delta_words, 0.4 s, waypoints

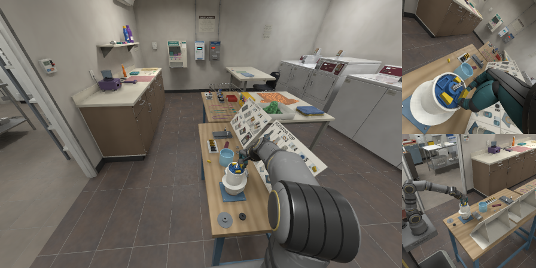R 199 511 493, 1 100 0, -12 0 99, 10, tips 14 23 104, 12 55 106, 6 38 52. Base. Camera 718, 0 56 83, 100 0 0

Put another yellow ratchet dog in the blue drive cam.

R down 3 away 1 ccw 1 close 10t501510497i502489497m500500501 B500500500
